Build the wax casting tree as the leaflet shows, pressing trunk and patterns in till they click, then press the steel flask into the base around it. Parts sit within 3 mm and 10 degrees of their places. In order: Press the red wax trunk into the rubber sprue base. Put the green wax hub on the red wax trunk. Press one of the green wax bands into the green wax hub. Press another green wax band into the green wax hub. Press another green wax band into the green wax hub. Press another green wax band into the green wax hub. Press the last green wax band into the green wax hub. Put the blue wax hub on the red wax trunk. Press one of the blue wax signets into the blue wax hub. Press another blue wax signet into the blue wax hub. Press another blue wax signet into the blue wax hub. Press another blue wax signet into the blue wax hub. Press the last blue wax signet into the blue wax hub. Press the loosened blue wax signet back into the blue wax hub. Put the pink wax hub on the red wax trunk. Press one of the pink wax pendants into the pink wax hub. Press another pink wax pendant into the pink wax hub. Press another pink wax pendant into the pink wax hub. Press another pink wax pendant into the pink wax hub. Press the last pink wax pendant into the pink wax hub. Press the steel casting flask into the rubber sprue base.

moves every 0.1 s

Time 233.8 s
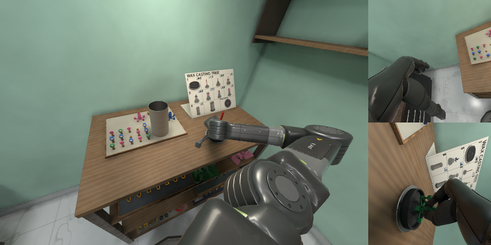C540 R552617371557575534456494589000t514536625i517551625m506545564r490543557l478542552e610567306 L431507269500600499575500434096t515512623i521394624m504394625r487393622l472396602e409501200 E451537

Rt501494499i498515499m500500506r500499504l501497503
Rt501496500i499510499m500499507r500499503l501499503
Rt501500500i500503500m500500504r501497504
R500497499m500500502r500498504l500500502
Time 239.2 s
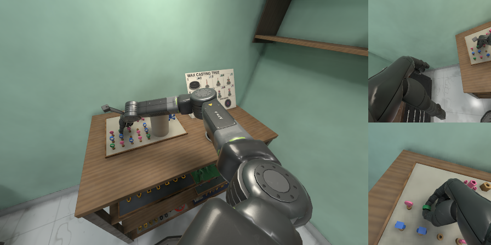C540 R422625371462591482468505595000t515536624i516558625m507544574r490540566l478539560e526561346 L431507269500600499575500434096t515512623i521394624m504394625r487393622l472396602e410501200 E451537

Rt500504500i500496500
Rt500504500i500496500
Rt500504500i501496500
R500494498t500501499i500498499
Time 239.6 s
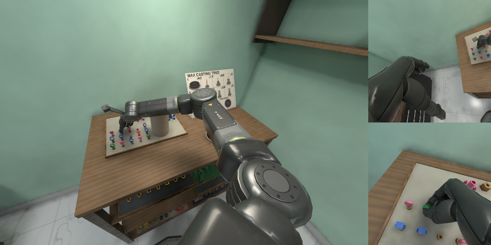C540 R422625371462591482468505595000t515540625i516554626m506544574r490540566l478539560e526561346 L431507269500600499575500434096t515512623i521394624m504394625r487393622l472396602e410501200 E451537

R500486498t500507497i501492497m500500499r500500498l501500499
R500481498t501512495i502488495m500500497r500500497l501500497
R500480498t501514495i502487494r500500497
R500486498i502487495m500500497r500500497l501500497
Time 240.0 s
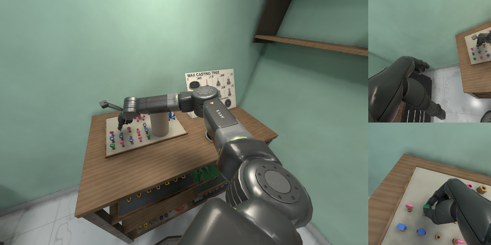C540 R421619371462591482469505595000t515541623i517551625m506544572r490540564l479539557e527559346 L431507269500600499575500434096t515512623i521394624m504394625r487393622l472396602e410501200 E451537

Rm500500497r500500497e494495499
Rm500500497r500500497l501501498
Rm500500497r500500497l500500498
R501500498m500500497l500500498
